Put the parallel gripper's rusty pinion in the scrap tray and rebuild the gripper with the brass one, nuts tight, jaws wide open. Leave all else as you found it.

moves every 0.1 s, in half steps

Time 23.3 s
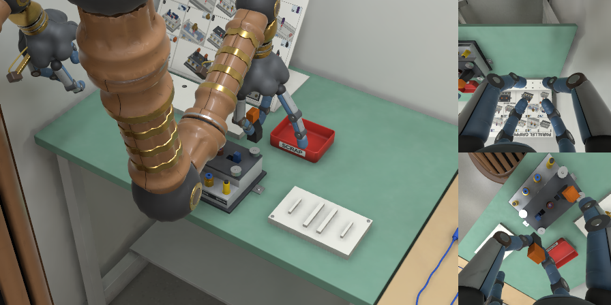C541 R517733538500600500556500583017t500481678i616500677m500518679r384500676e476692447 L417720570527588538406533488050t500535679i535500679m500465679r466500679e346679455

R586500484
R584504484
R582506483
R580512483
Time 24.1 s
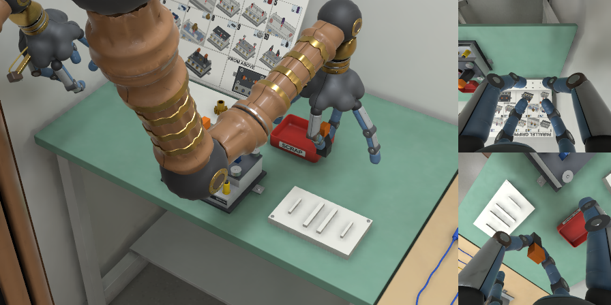C541 R554739532500600500556500583017t500481678i616500677m500518679r384500676e487688456 L417720570526588538406533488050t500535679i535500679m500465679r466500679e345678455

R580518483
R580520483500500498500
R580522485
R580522485
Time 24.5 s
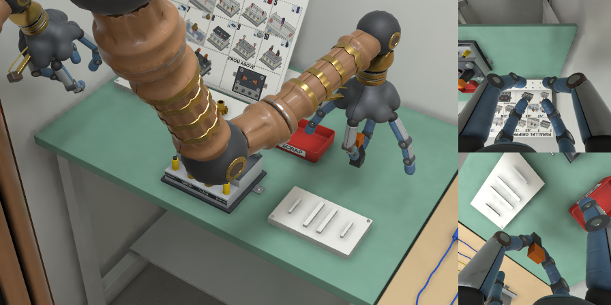C541 R572744529499600499556501583017t500481678i616500677m500518679r384500676e495684461 L417720569526588538406533488050t500535679i535500679m500465679r466500679e345678455

R582518485
R582518487
R579520489
R574526487
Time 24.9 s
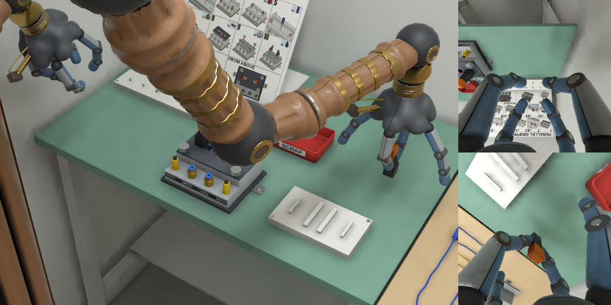C541 R590749527499600499556501583017t500481678i616500677m500518679r384500676e506678466 L417720569526588538406533488050t500535679i535500679m500465679r466500679e345678455

R565532488
R541546492
R514554495
R498544498
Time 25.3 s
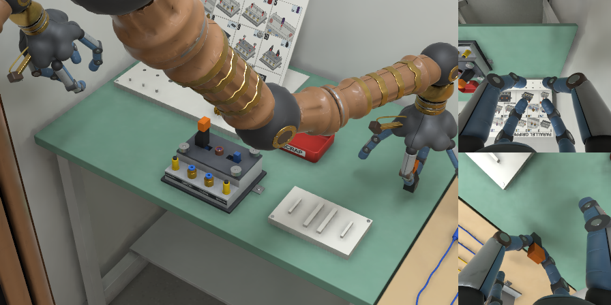C541 R600758525499600499556501583017t500481678i616500677m500518678r384500676e514673468 L417720569526588538406533488050t500535679i535500679m500465679r466500679e345678455

R496526500
R496512500
hold
hold
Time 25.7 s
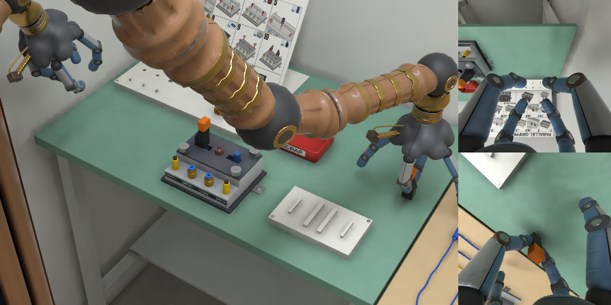C541 R600763525500600500556500583017t500481678i616500677m500518678r384500676e515673468 L417720569526588538406533488050t500535679i535500679m500465679r466500679e345678455

hold
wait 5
R498500500
hold
R498500498
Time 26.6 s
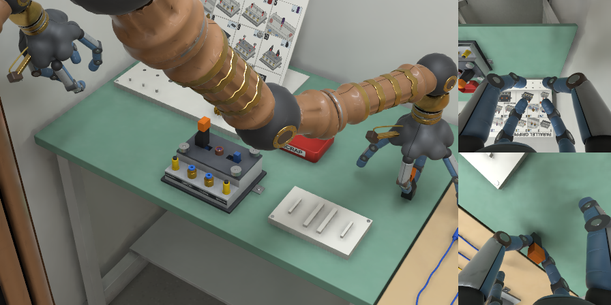C541 R600763525500600500556500583017t500481678i616500677m500518678r384500676e514673468 L417720569526588538406533488050t500535679i535500679m500465679r466500679e345678455

R498502498
hold
R498500500
R498500498
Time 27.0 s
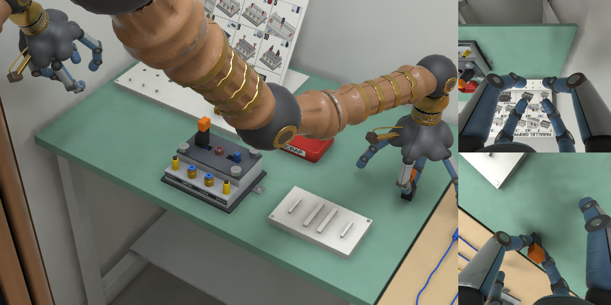C541 R600764525500600500556500583017t500481678i616500677m500518678r384500676e515673468 L417720569526588538406533488050t500535679i535500679m500465679r466500679e345678455

R498502498
R498502498
R498502498
R498502498
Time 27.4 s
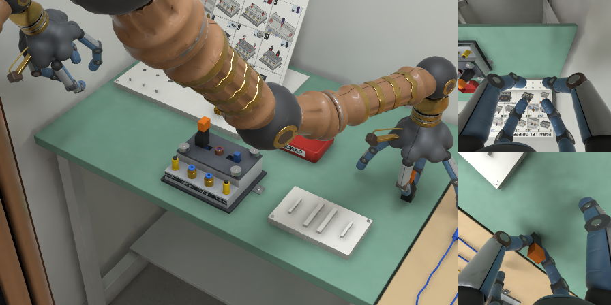C541 R600765525500600500556500583017t500481678i616500677m500518678r384500676e515673468 L417720569526588538406533488050t500535679i535500679m500465679r466500679e345678455

R498498498
hold
R498498500
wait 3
Rt500521487i499500500m500469479r500500501
Rt500510495m500485492
Rt500499500i501500500m500500501r501500500
Ri501500500m500501500r501500500
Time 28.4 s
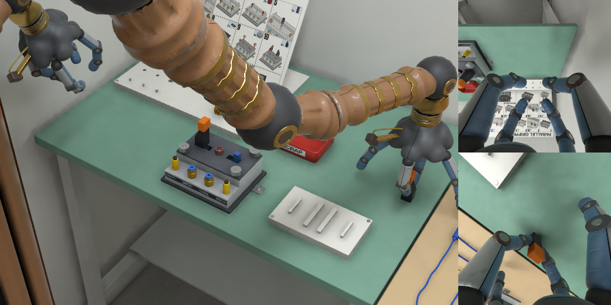C541 R600765525500600500556500583020t500479679i616500677m500519680r385500677e515673468 L417720569526588538406533488050t500535679i535500679m500465679r466500679e345678455

Rt500499499m500501499r500500499
Rt500499499m500502499
Rt500497499i502500499m500504499r497500499
Rt500489501i515500491m500512500r484500492
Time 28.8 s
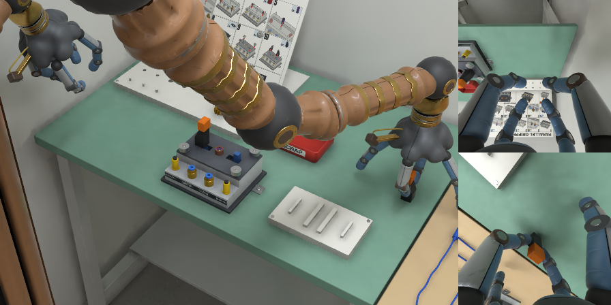C541 R600765525500600500556500583026t500476678i618500677m500522678r382500676e515673468 L417720569526588538406533488050t500535679i535500679m500465679r466500679e345678455

Rt500485501i517500490m500516500r482500490
Rt500482501i518500489m500518501r483500490
Rt500486500i515500489m500515500r486500490
Rt500493500i512500491m500510500r489500492
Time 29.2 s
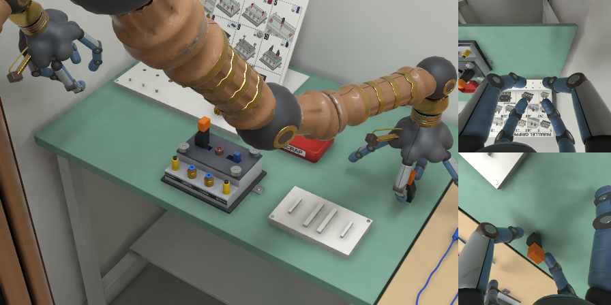C541 R600765525500600500556500583065t500456679i639500663m500541679r361500663e515673468 L417720569526588538406533488050t500535679i535500679m500465679r466500679e345678455

Ri508500493m500505500r491500493
hold
Ri501500499
Ri505500496
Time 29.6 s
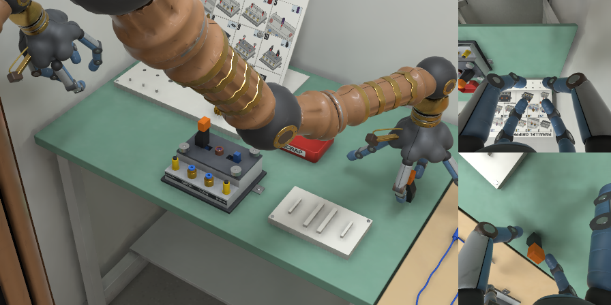C541 R600765525500600500556500583069t500456679i642500662m500544679r354500658e515673468 L417720569526588538406533488050t500535679i535500679m500465679r466500679e345678455

Ri505500496
hold
hold
R498496498
R498492500
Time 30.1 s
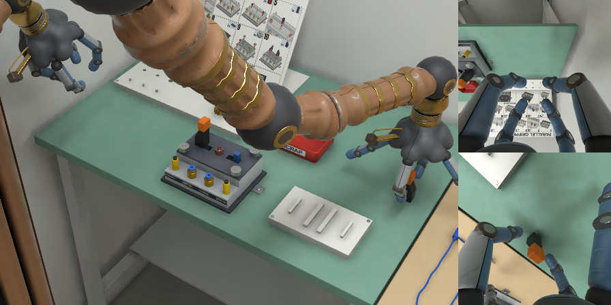C541 R600765525500600500556500583069t500456679i645500659m500544679r354500658e515673468 L417720569526588538406533488050t500535679i535500679m500465679r466500679e345678455

R496484500
R496476498
R496468498
R498458500
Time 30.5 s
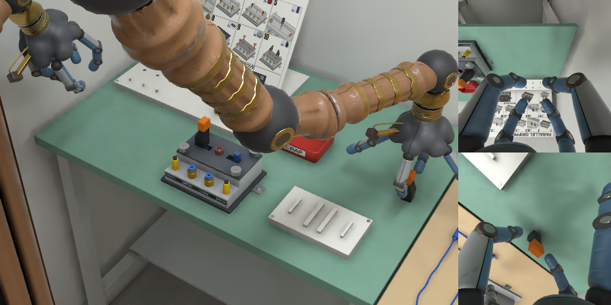C541 R600760525501600500556500583069t500456679i645500659m500544679r354500658e513674467 L417720569526588538406533488050t500535679i535500679m500465679r466500679e345678455

R500450500
R500446500
R500462500
R500484500
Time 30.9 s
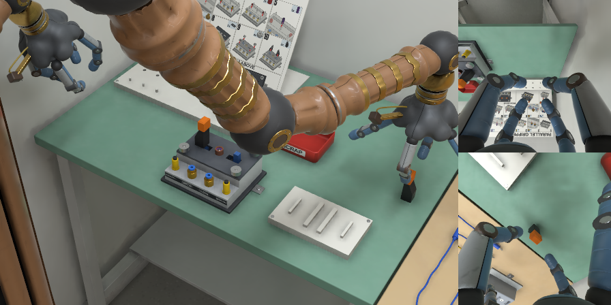C541 R600751525501600500556500583069t500456679i645500659m500544679r354500658e512675467 L417720569526588538406533488050t500535679i535500679m500465679r466500679e345678455

hold
hold
R488496501
R474490502
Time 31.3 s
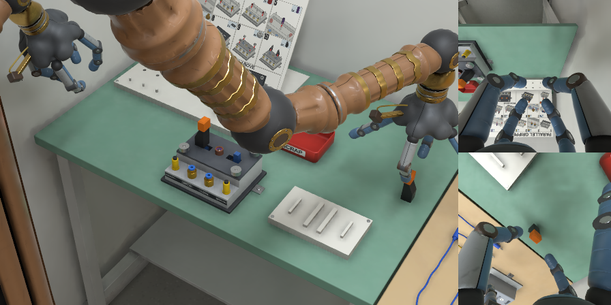C541 R599750525500600500556500583069t500456679i645500659m500544679r354500658e512675467 L417720569526588538406533488050t500535679i535500679m500465679r466500679e345678455

R457486504
R443484507
R429482511
R418480513
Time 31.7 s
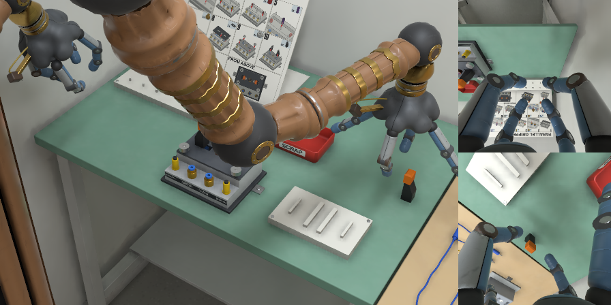C541 R588747527501600500556500583069t500456679i645500659m500544679r354500658e504680464 L417720569526588538406533488050t500535679i535500679m500465679r466500679e345678455

R417480512
R417480512
R417480512
R419480511
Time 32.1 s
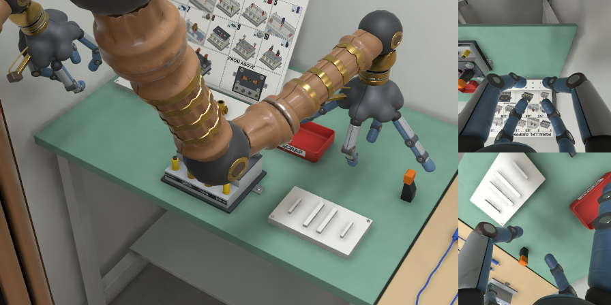C541 R572743530501600500556499583069t500456679i645500659m500544679r354500658e493685459 L417720569526588538406533488050t500535679i535500679m500465679r466500679e345678455

R419480511
R415480512
R415480512
R417478512
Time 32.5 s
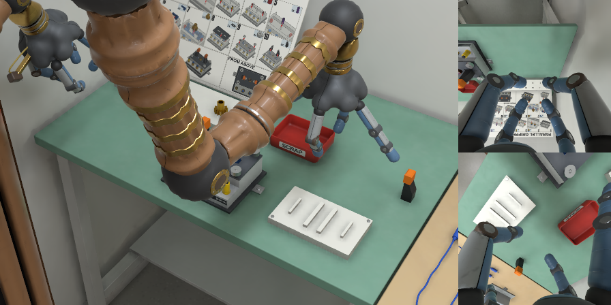C541 R551738533501600500556499583069t500456679i645500659m500544679r354500658e485689454 L417720569526588538406533488050t500535679i535500679m500465679r466500679e345678455

R417478512
R418480515
R418488515
R420492519
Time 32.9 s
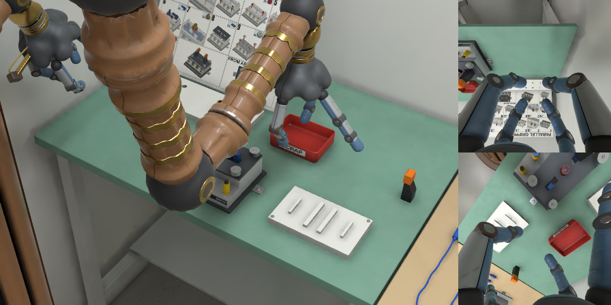C541 R533734536501600500556499583069t500456679i645500659m500544679r354500658e480691450 L417720570526588538406533488050t500535679i535500679m500465679r466500679e346678455

R420498523
R419500529
R419500529
R421498527
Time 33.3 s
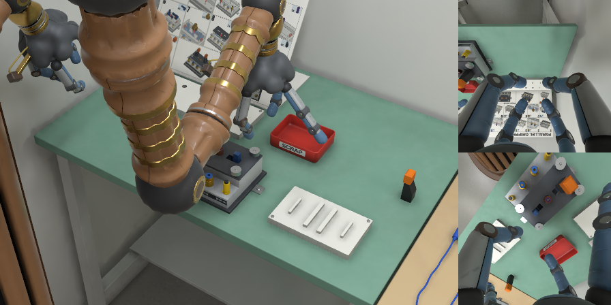C541 R515734542501600499556500583069t500456679i645500659m500544679r354500658e476691450 L417720570526588538406533488050t500535679i535500679m500465679r466500679e346678455

R421498527
R421498527
R421500527
R421504527
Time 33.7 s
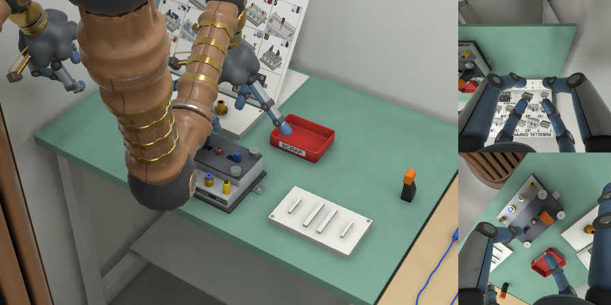C541 R500734548501600499556500583069t500456679i645500659m500544679r354500658e473691451 L417720570526588538406533488050t500535679i535500679m500465679r466500679e346679455

R430520524
R446538517
R469552507
R490556501
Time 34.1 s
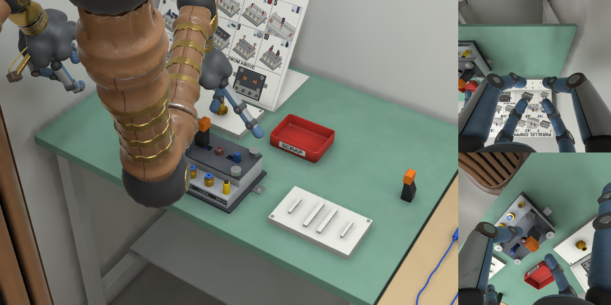C541 R486741553501600499556500583069t500456679i645500659m500544679r354500658e471691452 L417720570526588538406533488050t500535679i535500679m500465679r466500679e346679455

R500546496
R502528496
R502512496
hold
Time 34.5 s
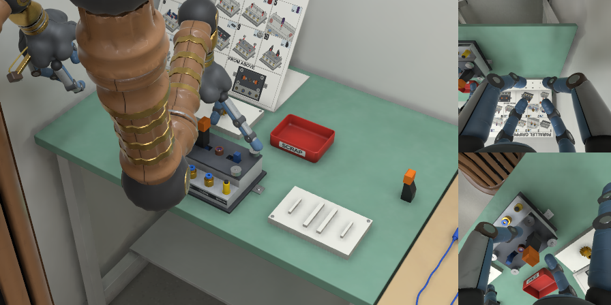C541 R486749553500600499556500583069t500456679i645500659m500544679r354500658e471691451 L417720570526588538406533488050t500535679i535500679m500465679r466500679e346679455

hold
hold
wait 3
R502500496
hold
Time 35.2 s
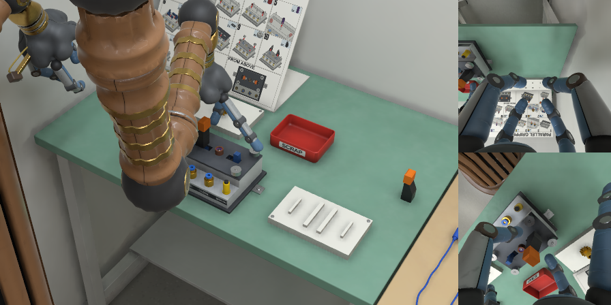C541 R486749553500600500556500583069t500456679i645500659m500544679r354500658e471691451 L417720570526588538406533488050t500535679i535500679m500465679r466500679e346679455

hold
hold
Rt500505500m500496500
hold
Rt500505500m500496500
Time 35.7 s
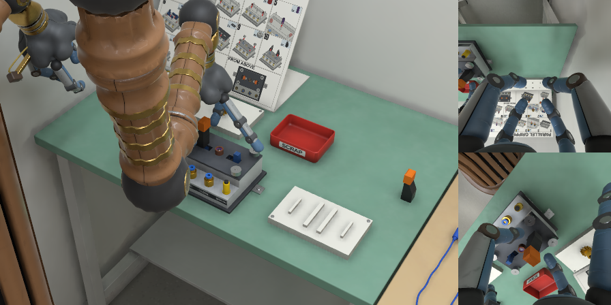C541 R486749553500600500556500583062t500460679i645500659m500541679r354500658e471691451 L417720570526588538406533488050t500535679i535500679m500465679r466500679e346679455

Rt500505500m500496500
Rt500505500m500496500
Rt500505500m500496500
Rt500505500m500495500
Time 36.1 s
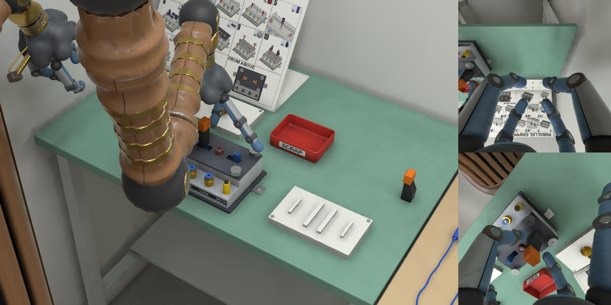C541 R486749553500600500556500583052t500465679i645500659m500537679r354500658e471691451 L417720570526588538406533488050t500535679i535500679m500465679r466500679e346679455

Rt500505500m500495500
Rt500505500m500495500
Rt500505500m500495500
Rt500505500m500495500
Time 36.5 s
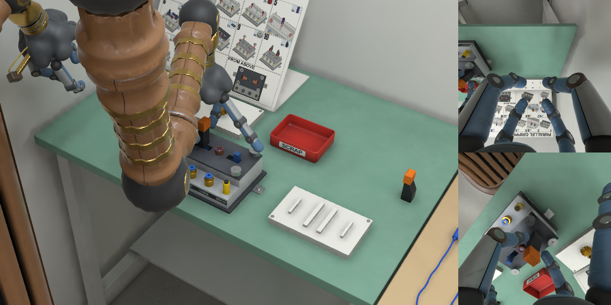C541 R486749553500600500556500583040t500472679i645500659m500532679r354500658e471691451 L417720570526588538406533488050t500535679i535500679m500465679r466500679e346679455

Rt500505500m500495500
Rt500505500m500495500
Rt500505500m500495500
Rt500505500m500495500
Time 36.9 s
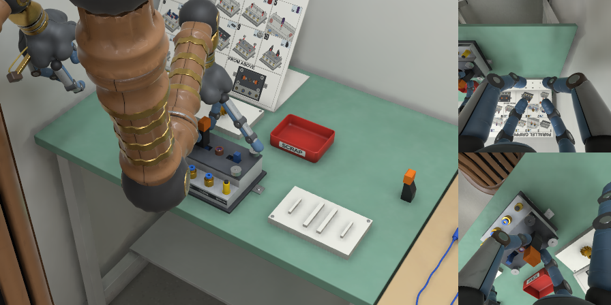C541 R486749553500600500556500583027t500478679i645500659m500525679r354500658e471691451 L417720570526588538406533488050t500535679i535500679m500465679r466500679e346679455

Rt500506500m500495500
Rt500501500m500495500
Rm500495500
Rt500503499m500498499
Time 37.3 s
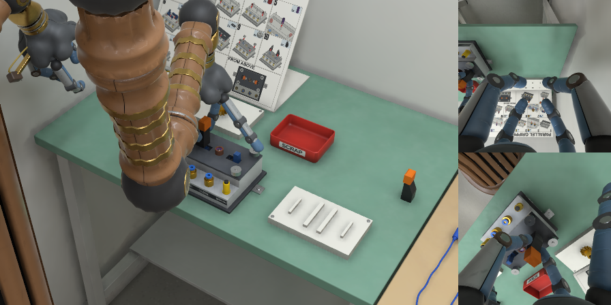C541 R486749553500600500556500583021t500479680i645500659m500521680r354500658e471691451 L417720570526588538406533488050t500535679i535500679m500465679r466500679e346679455

Rt500513493i499500500m500487492r502500502
Rt500522487i496500503m500475483r505500505
Rt500526483i493500506m500466476r509500508
Ri493500505m500467477r509500507
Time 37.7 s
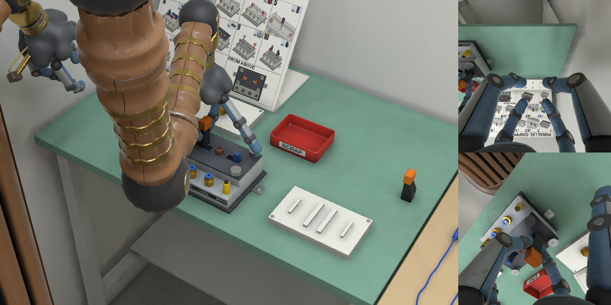C541 R486749553500600499556500583017t500483678i636500666m500520678r361500663e471691451 L417720570526588538406533488050t500535679i535500679m500465679r466500679e346679455

Ri495500504r508500506
Ri495500503r508500506
Ri494500504r508500505
Rr507500505
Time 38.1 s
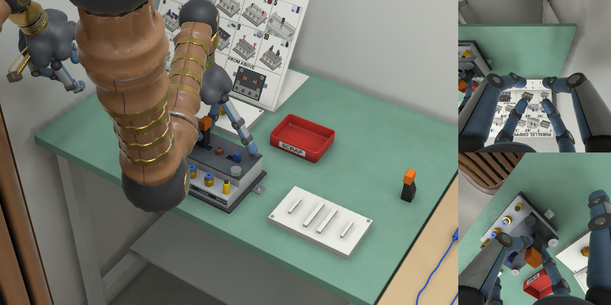C541 R486749553500600499556500583017t500483678i629500670m500520678r371500671e471691451 L417720570526588538406533488050t500535679i535500679m500465679r466500679e346679455

R500494498i494500504
R498490498r504500502
R498486498r499500499
R500484500
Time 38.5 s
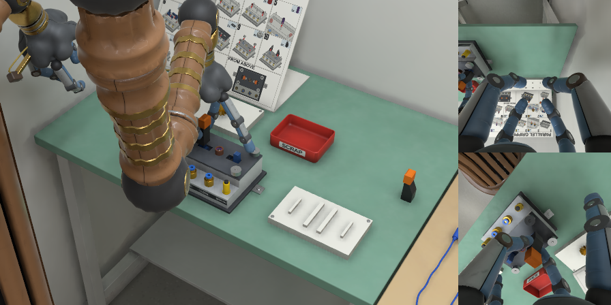C541 R486747553500600500556500583017t500483678i625500674m500520678r374500672e471691451 L417720570526588538406533488050t500535679i535500679m500465679r466500679e346679455

R500488498t500524485i501500499r502500501
R500490496
R500488496i500500499
R500490498i497500501r503500502
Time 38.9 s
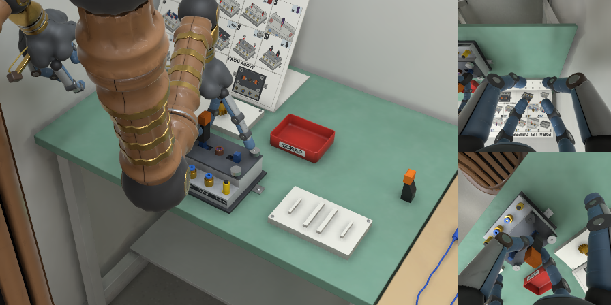C541 R486745553500600500556500583017t500483678i624500673m500520678r376500674e471691451 L417720570526588538406533488050t500535679i535500679m500465679r466500679e346678455

R500490498i496500502r503500501
R500490496i494500503r502500501
R500490496
R500488496i496500502r502500501
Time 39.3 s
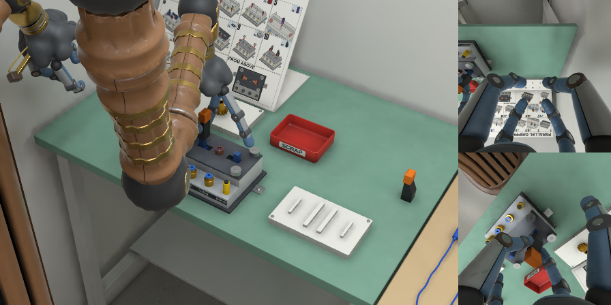C541 R486744552500600500556500583017t500483678i619500676m500520678r378500675e471691451 L417720570526588538406533488050t500535679i535500679m500465679r466500679e346679455

R498488498
R498490498i497500501
R498490498
R500490498
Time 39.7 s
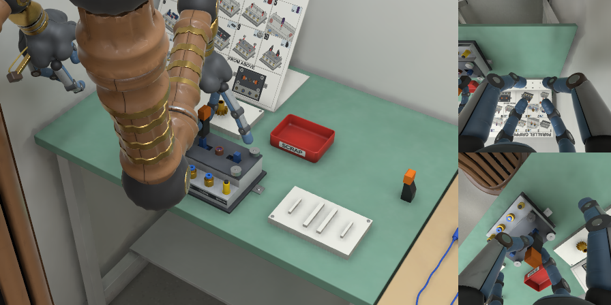C541 R486742552500600500556500583017t500483678i615500677m500520678r380500676e471691452 L417720570526588538406533488050t500535679i535500679m500465679r466500679e346679455

R500492498
hold
hold
hold
R511498495
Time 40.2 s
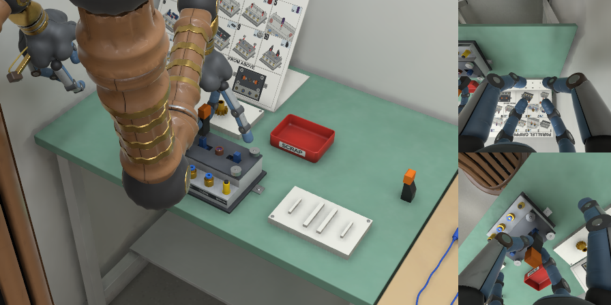C541 R486741553500600500556500583017t500483678i615500677m500520678r380500676e471691452 L417720570526588538406533488050t500535679i535500679m500465679r466500679e346679455

R525496492
R543492488
R558490485
R574490481
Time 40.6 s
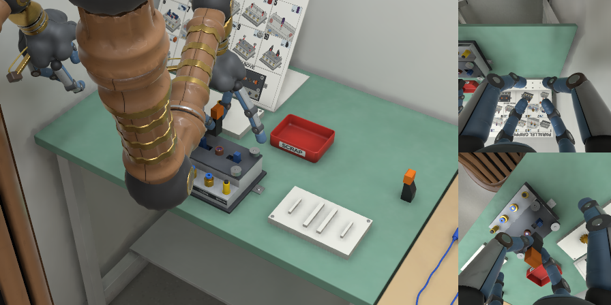C541 R495740551500600500556500583017t500483678i615500677m500520678r380500676e473691451 L417720570527588538406533488050t500535679i535500679m500465679r466500679e346679455

R582492479
R586498480
R586504482
R586506482
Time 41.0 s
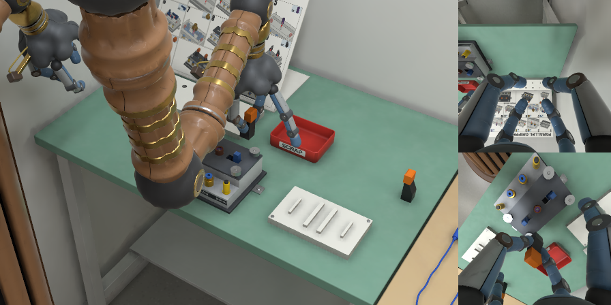C541 R514739547500600500556500583017t500483678i615500677m500520678r380500676e477690452 L417720570527588538406533488050t500535679i535500679m500465679r466500679e346678455

R586506482
R586506482
R586506482e518492518
R584508480
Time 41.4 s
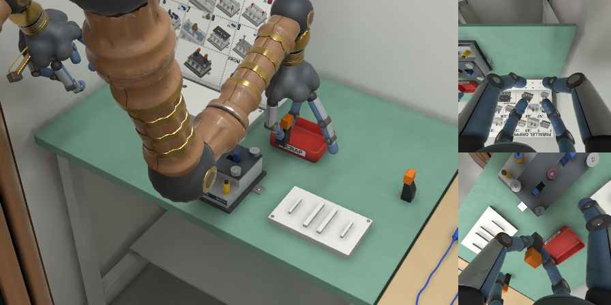C541 R533741543500600500556501583017t500483678i615500677m500520678r380500676e481689455 L417720570526588538406533488050t500535679i535500679m500465679r466500679e346678455

R582508479
R584506480
R584506482
R586506484
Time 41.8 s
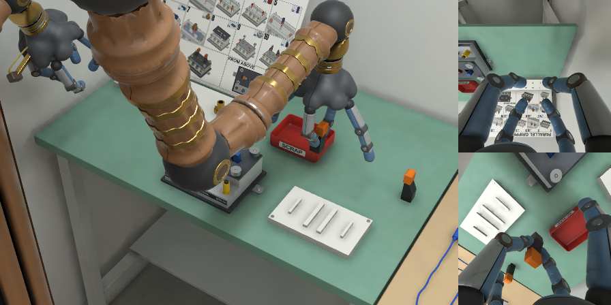C541 R552743539500600500556500583017t500483678i615500677m500520678r380500676e488687459 L417720570526588538406533488050t500535679i535500679m500465679r466500679e345678455

R586504482
R584504482
R584506484
R584508484
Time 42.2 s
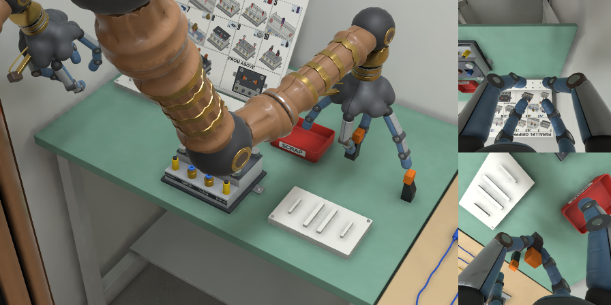C541 R571745536500600499556501583017t500483678i615500677m500520678r380500676e497682464 L417720570526588538406533488050t500535679i535500679m500465679r466500679e345678455

R580512483
R568530486
R551548491
R524558496
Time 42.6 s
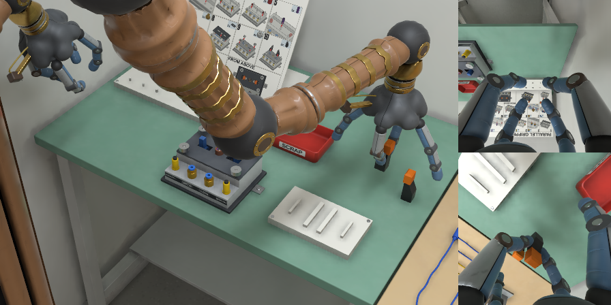C541 R585751533499600499556501583017t500483678i615500677m500520678r380500676e506677468 L417720569526588538406533488050t500535679i535500679m500465679r466500679e345678455

R504558498
R494546499
R494528499
R496512500
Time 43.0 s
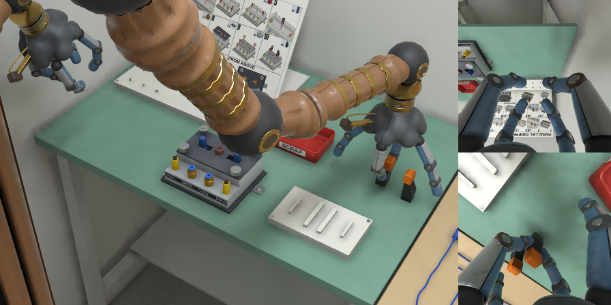C541 R587762533500600499556501583017t500483678i615500677m500520678r380500676e508677468 L417720569526588538406533488050t500535679i535500679m500465679r466500679e345678455

hold
hold
R498498500
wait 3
R498498500
hold
hold
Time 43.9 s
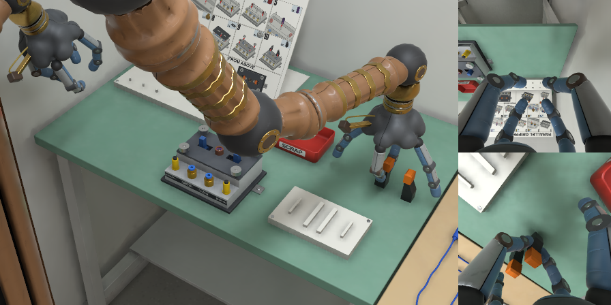C541 R587763534500600500556500583017t500483678i615500677m500520678r380500676e507677468 L417720569526588538406533488050t500535679i535500679m500465679r466500679e345678455

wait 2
R498500498
R498502498
R498504498
R498502498
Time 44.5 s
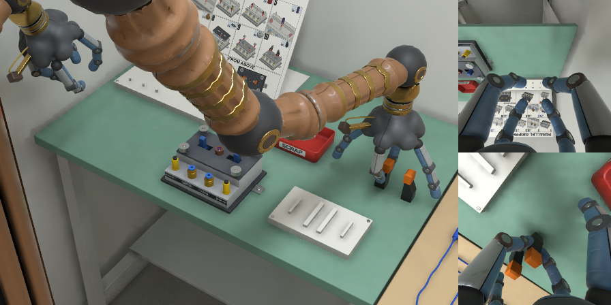C541 R587764533500600500556500583017t500483678i615500677m500520678r380500676e507677468 L417720569526588538406533488050t500535679i535500679m500465679r466500679e345678455

R498502498
R498504498
hold
R500502498
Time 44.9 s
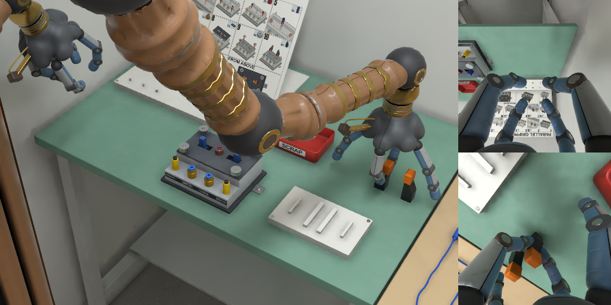C541 R587765533500600500556500583017t500483678i615500677m500520678r380500676e508677468 L417720569526588538406533488050t500535679i535500679m500465679r466500679e345678455

R500502498
R498498498
hold
hold
hold
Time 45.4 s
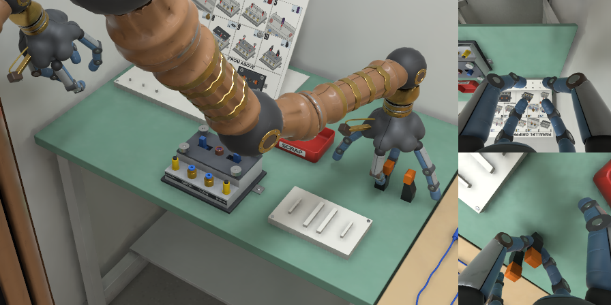C541 R587765533500600500556500583017t500483678i615500677m500520678r380500676e508677468 L417720569526588538406533488050t500535679i535500679m500465679r466500679e345678455

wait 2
Rt500520488m500471481r501500500
Rt500509495m500487493
Rt500499500m500501500r499500500
Rr499500500
